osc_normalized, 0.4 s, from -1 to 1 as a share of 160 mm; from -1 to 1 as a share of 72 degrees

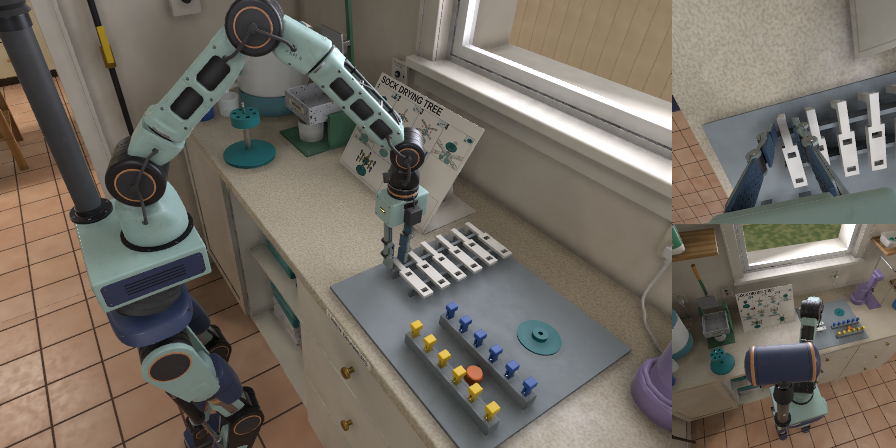R 484 -247 56, 0 0 -100, 100 -1 0, 28. Base. Camera -38 -853 793, 40 67 -63, 86 -52 0

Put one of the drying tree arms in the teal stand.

[-0.003, -0.005, -0.006, 0.000, 0.000, 0.000, 1.00, 0.000, 0.000, 0.000]
